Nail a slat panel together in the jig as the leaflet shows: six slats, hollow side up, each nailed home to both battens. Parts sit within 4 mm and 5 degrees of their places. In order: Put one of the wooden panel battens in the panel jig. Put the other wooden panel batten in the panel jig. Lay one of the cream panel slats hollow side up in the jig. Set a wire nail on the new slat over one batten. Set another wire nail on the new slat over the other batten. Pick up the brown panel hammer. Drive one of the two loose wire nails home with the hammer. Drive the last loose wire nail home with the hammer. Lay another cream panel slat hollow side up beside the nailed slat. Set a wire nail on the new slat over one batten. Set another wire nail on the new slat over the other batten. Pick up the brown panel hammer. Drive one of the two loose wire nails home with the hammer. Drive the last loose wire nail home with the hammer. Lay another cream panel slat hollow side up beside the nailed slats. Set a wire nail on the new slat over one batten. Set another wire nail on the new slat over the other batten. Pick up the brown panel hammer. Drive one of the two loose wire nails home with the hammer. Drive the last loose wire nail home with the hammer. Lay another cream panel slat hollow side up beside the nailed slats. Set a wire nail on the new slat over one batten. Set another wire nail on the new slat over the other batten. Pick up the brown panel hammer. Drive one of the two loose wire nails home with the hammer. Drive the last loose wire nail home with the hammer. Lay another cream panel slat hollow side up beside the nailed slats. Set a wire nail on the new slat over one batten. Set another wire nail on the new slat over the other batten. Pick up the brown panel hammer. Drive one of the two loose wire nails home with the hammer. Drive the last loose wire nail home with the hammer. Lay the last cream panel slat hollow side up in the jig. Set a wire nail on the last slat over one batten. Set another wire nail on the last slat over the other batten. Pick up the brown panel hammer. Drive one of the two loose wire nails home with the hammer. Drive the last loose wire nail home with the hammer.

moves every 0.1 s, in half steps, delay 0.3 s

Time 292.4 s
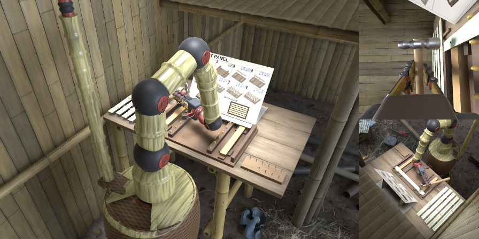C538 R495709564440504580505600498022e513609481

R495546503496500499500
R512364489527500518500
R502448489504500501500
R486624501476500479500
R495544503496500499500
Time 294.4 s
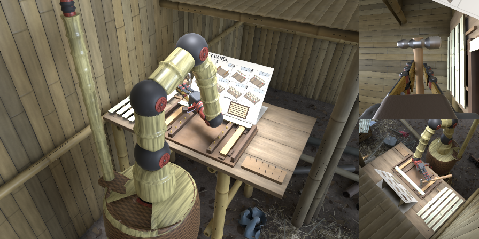C538 R496687562441485579493599513022e510601474

R592492438488500492500
R593492440488500492500
R594494442488500492500
R596496443487500491500
R596498446487500488500
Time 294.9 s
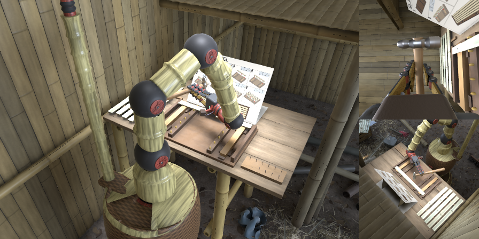C538 R518686547440497580499600504022e516597462

R597500450484498485500
R599504454479496481500
R601506458475494478500
R601508461476494476500
R603510462476496476500
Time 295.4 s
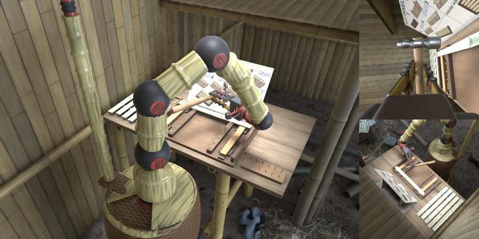C538 R543686533440512579508599490022e524596453

R604512464476496476500
R604510464476496476500
R604510464476496476500
R603508462474496475500
R603508465474496475500
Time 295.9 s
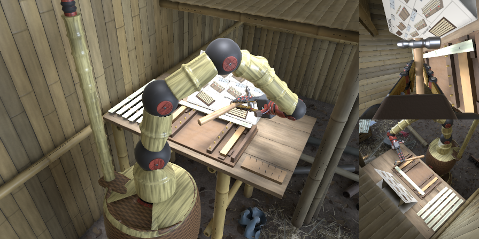C538 R571690522441541570527591469022e532596450

R604510467476496476500
R603516471476496476500
R598522480474494475500
R590526492474492472500
R577526501475492470500
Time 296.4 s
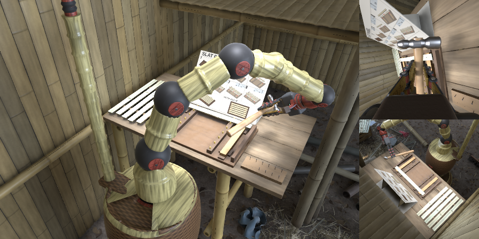C538 R596693514448564556544576453022e542601451

R563526507477490469500
R556528512478490467500
R555530519480488469500
R555532522478488470500
R557534523477488469500
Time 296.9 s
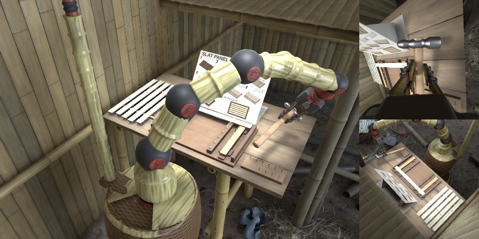C538 R621701511463587534564550442022e550608457

R554534524478490467500
R551534524480490469500
R544542520481490473500
R538552517486490477500
R522560511492494485500
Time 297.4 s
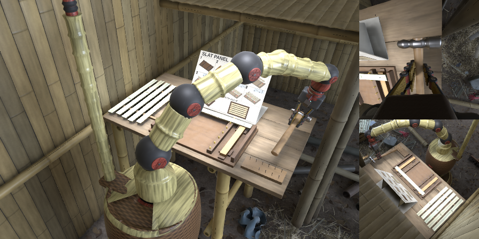C538 R636711516485598512579519442022e553614467

R507558507
R499544501
R497526500
R497508500
hold
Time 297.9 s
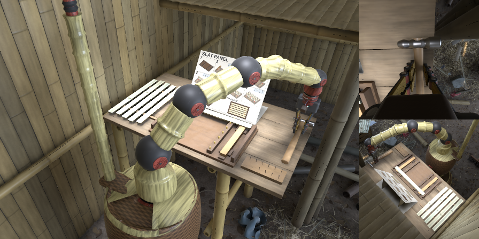C538 R644726520500600500584500446022e555623474

hold
hold
R499498499500500500520
hold
hold
hold
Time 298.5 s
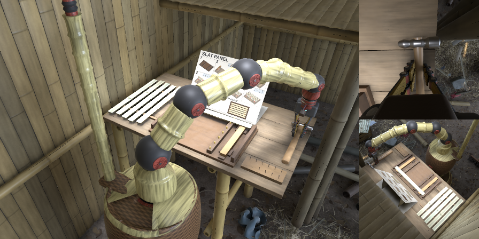C538 R644730520500600500584500446022e556624475

hold
hold
hold
hold
hold
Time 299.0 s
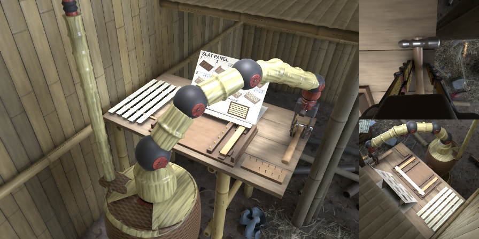C538 R644731520500600500584500446042e556625475

hold
R493496502
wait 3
R499480499
R499462501
R505444512501502499500
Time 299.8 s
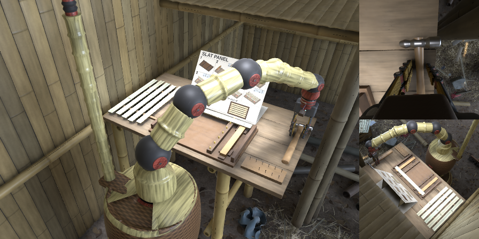C538 R644731520500600500584500446042e555624475

R511442523500504500500
R517452526
R514468523500502500500
R505484512500502500500
R499490504
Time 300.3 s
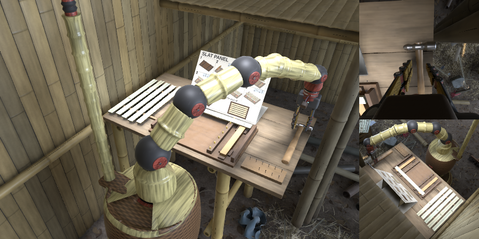C538 R645721523500600500583500445042e555622476

hold
hold
hold
hold
hold
R503512500500498500500
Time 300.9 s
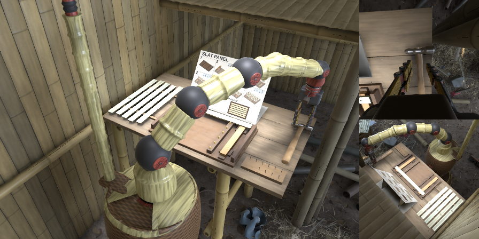C538 R648717526500600500583500444042e557624477

R507530501500496500500
R506542500
R503542500
R499536499
R496530499
R496516499
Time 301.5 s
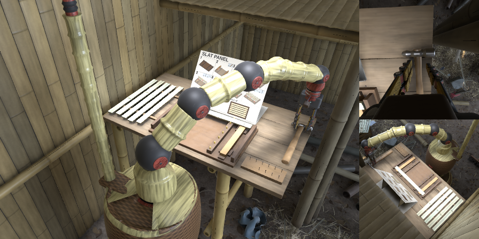C538 R649725526499600500584500445042e559628478

hold
hold
R499494499501500499460
R499496499501500499460
R496496499500500500460
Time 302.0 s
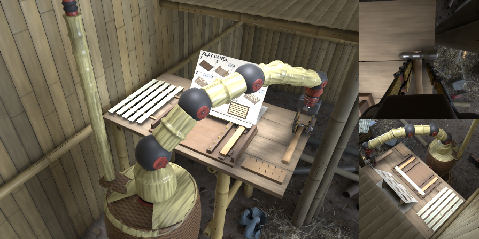C538 R649730526500600500584500445042e560631479

hold
R497496500500500500463
hold
hold
hold
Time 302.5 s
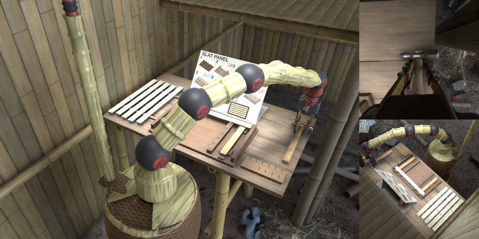C538 R649731526500600500584500445026e559631479

hold
hold
R497474497
R494452498
R488422495503502503500
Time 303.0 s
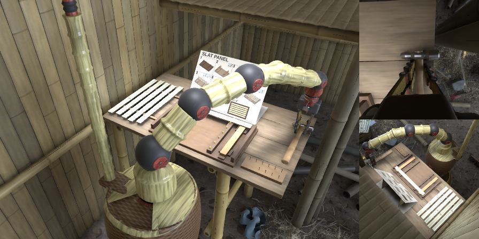C538 R649731526500600500584500445024e560631479

R475408489507502507500
R458416479514506515500
R444436469519510524500
R437450466520510528500
R434454466523510528500
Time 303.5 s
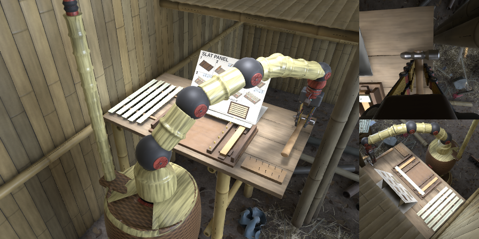C538 R646716525497600504583505444024e557624476

R431454466523510528500
R430452465522512530500
R430454470522512530500
R430456476525510530500
R425460485525508530500
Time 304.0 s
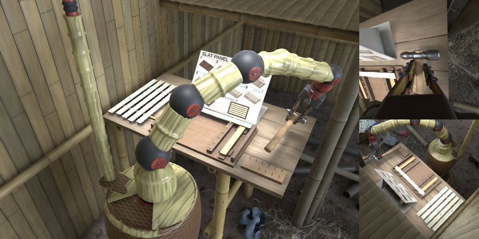C538 R630705516475594524572535441024e552612464

R420462491525508530500
R407466506524508527500
R398466519526506525500
R391470532527504524500
R393476539527504524500
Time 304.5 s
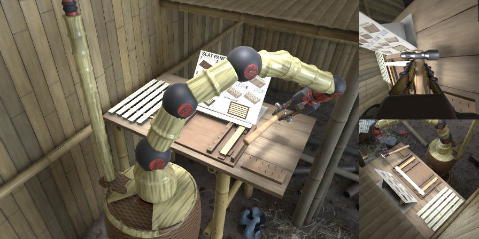C538 R613697512457579544556561444024e547604454

R396478542527504524500
R396478542527504524500
R396478542527504524500
R396478542527506524500
R395478543525506522500
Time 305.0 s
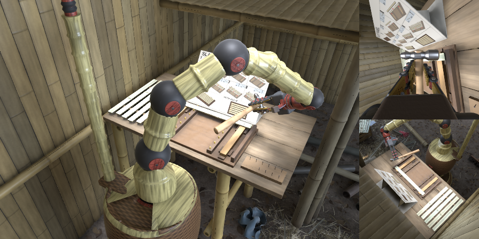C538 R583691521446554564537584461024e537597451

R395478543525504522500
R395480543527504524500
R399484545527504524500
R400488547524502521500
R400490550521500516500
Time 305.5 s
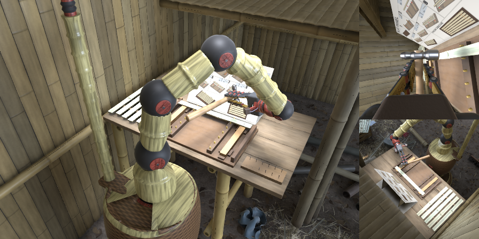C538 R556686533441526577517597481024e528594453

R400492553519500514500
R403494556519500512500
R404496557518500510500
R407498557518500510500
R407498557516498512500
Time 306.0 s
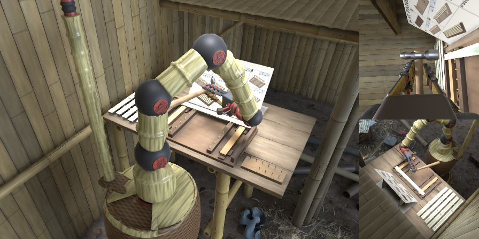C538 R531684546441501581501600500024e522596460

R413500554515498510500
R432500541513500509500
R452498524510500506500
R475496510
hold
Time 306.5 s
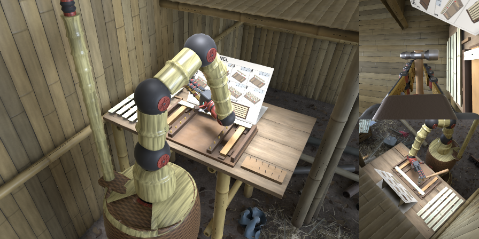C538 R507685562441484579493599514024e516601473

hold
hold
hold
hold
hold
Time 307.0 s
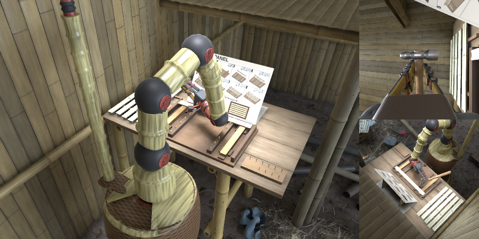C538 R503685564441481579491598517024e514603477

hold
hold
R503496497
R504496496
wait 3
R518494486499500499500
R538494472494500498500
R565494453490500494500
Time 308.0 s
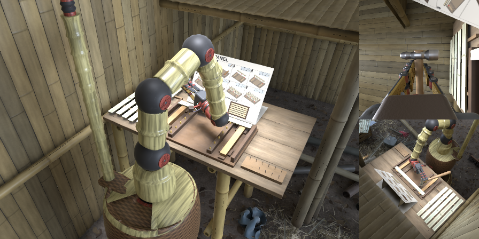C538 R503685564441481579491598517024e514603477

R583494442487500491500
R595494437485500490500
R595494437482500490500
R597496439482500490500
R595498440482500490500
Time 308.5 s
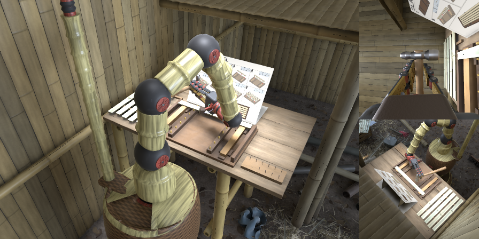C538 R515685556440489580495599510024e518600469

R597500444482500487500
R599502446479498484500
R600504447476496482500
R602506451475496478500
R602510454473496476500
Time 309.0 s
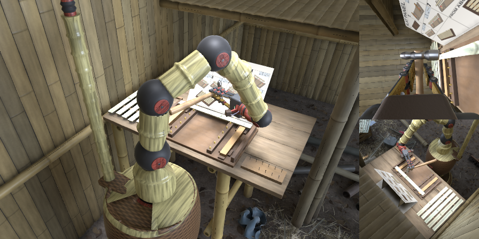C538 R544686538440511579507599492024e525597457

R602510457473496476500
R602510457475494478500
R603510455475494478500
R603510455473496476500
R603510455474496475500
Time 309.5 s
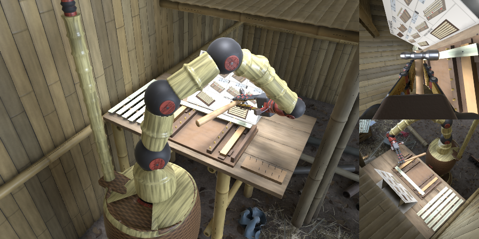C538 R571689526441540570527592470024e532596452

R602510457474496475500
R602512460473496476500
R603516471472494475500
R600522484473494473500
R588526500475492470500
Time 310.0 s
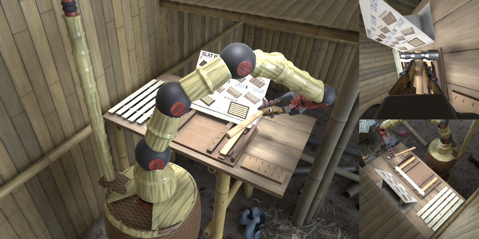C538 R599693514449566555546575452024e542600451

R573526511477490469500
R565528520475490468500
R563530526477490469500
R563534531477488469500
R563536537477488469500
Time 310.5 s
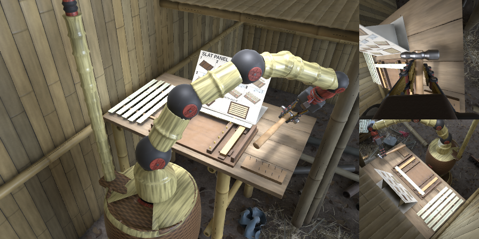C538 R621700512462585536563552442024e551608457

R562534539477488469500
R562534536477488469500
R554542532480490472500
R546550527484492475500
R525560517490494484500
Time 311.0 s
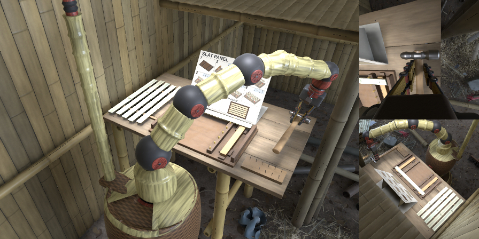C538 R638710520484598513579520442024e555617469

R510560506
R499546501
R497526500
R496508502
hold
